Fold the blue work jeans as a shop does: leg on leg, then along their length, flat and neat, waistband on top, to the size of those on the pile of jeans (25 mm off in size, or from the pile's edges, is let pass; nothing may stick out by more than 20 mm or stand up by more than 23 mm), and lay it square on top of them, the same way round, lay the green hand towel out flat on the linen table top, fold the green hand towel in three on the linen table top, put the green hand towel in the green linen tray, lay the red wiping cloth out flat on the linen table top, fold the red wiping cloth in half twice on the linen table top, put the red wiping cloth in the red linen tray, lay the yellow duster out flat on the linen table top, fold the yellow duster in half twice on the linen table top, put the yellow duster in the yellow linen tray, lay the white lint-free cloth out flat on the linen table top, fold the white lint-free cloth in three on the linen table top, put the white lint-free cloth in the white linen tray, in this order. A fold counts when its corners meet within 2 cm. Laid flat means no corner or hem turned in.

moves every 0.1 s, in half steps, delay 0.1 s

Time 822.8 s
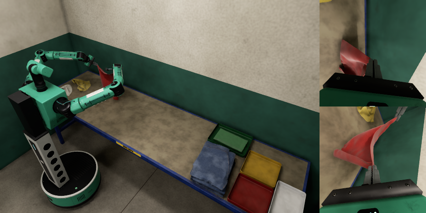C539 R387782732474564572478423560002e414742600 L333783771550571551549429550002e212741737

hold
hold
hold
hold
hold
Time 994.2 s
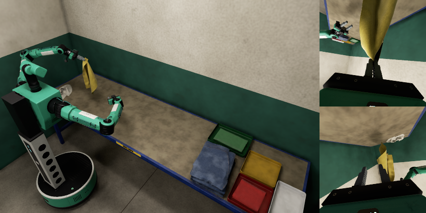C539 R382809666450527582415500448036e404775529 L323742720588547498503499600003e184737730

R466494525 L499494506501478497500
R469494523501502502500 L499496506501478497500
R468494524501504502500 L499496506501478497500
R468496524501504502500 L499496506501478497500
R468496524503502501500e507524524 L499496506499478496500
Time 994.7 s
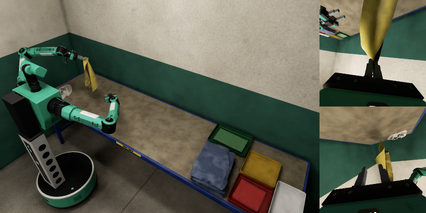C539 R374808673452524584413499451036e406777534 L323741722588545516482499598003e183730727

R468496524503502501500e507528524 L499494506499478496500
R469496523501504502500e508522526 L499496506501478497500e514480493
R468494524501504502500e507514529 L500496507502478499500
R468494524 L500492507502478499500
R468494524501502502500 L500496507501476497500
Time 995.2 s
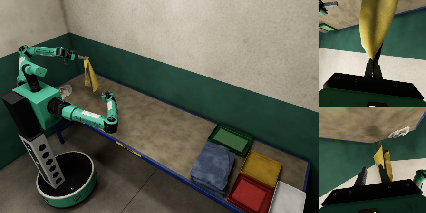C539 R365807679454522586412499453036e408782540 L324740724584542534463499593003e186724726

R469492525503504501500 L500496507501476497500
R468494524 L500496507502478499500
R467494522500504500500 L500494507502478499500
R468496524 L499494506502478499500
R468494524500502500500 L499496506502478499500
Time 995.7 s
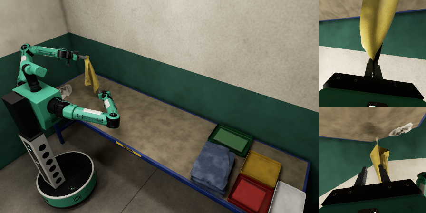C539 R357806686457521588410498456036e410779550 L325739727575540552444500583003e193720725

R468496524500502500500 L500496507502478499500e531480489
R468496524502504499503 L502494506501478497500e533478488
R468494524 L501494504501478497500
R468494524499504498495 L498494504502478499500
R468496524499504498500 L499496506502476499500
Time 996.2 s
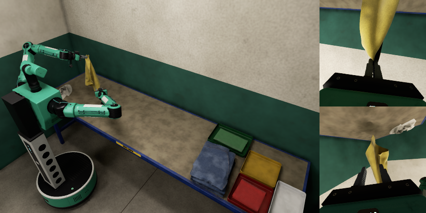C539 R350805692458520589409499458039e413768563 L325739728565539565430500571003e201715722

R470494524 L497496507502478499500
R476496518499502498500 L498496504502482499500
R482496512e497486531 L498496501502488499500
R486496504 L497496499502494499500
hold
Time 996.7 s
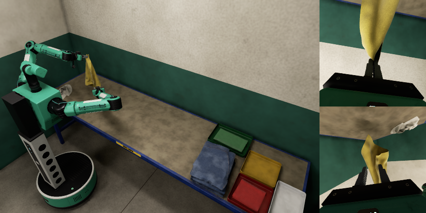C539 R343805698461521590408499460034e412759576 L326738730553538576418500557003e209711720

hold
hold
hold
hold
hold
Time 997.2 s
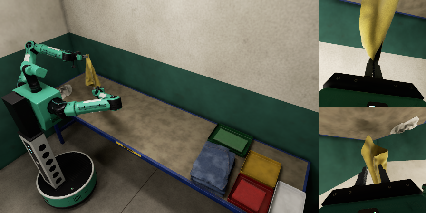C539 R343805698461521589408499460034e412759576 L326738730553537576418500557003e209711720

hold
hold
hold
hold
hold
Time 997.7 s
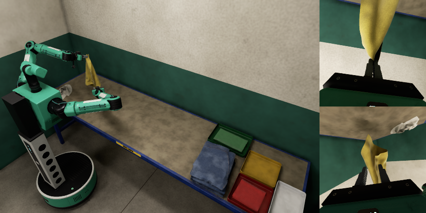C539 R343805698461521590408499460034e412759576 L326738730553537576418500557003e209711720

hold
hold
hold
hold
hold
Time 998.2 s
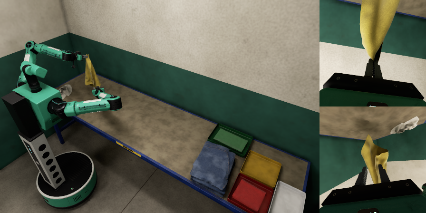C539 R343805698461521590408499460034e412759576 L326738730553537576418500557003e209711720

hold
hold
hold
hold
hold
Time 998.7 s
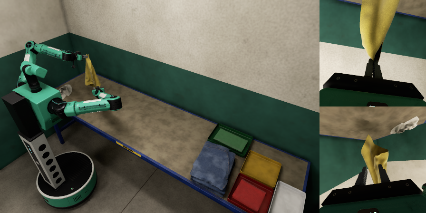C539 R343805698461521590408499460034e412759576 L326738730553537576418500557003e209711720

hold
hold
hold
hold
hold
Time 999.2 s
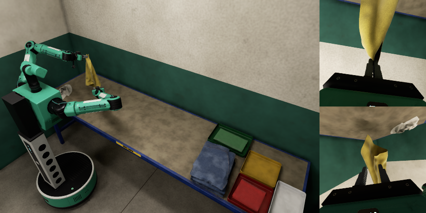C539 R343805698461521590408499460034e412759576 L326738730553537576418500557003e209711720

R493500507500500500503
R488500518500498500497
R483500525
R479502530502496499500
R479502533502496499500
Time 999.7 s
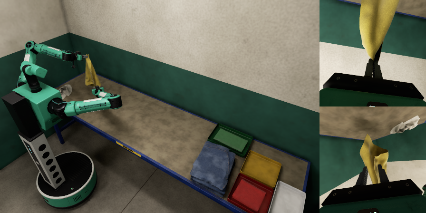C539 R341805702460521589409499459031e412759581 L326738730553537576418500557003e209711720

R480502532500496500496
R479502530500496500500
R480502532500496500500
R479502533
R479506533500500500496
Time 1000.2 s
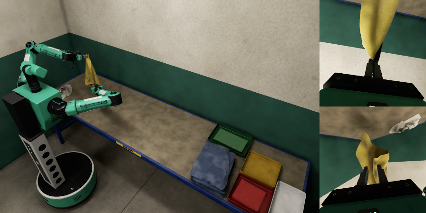C539 R336806712456521587411499455027e410760592 L326738730553537576418500557003e209711720

R480506532
R484506530
R485504524
R489502517
R494500509
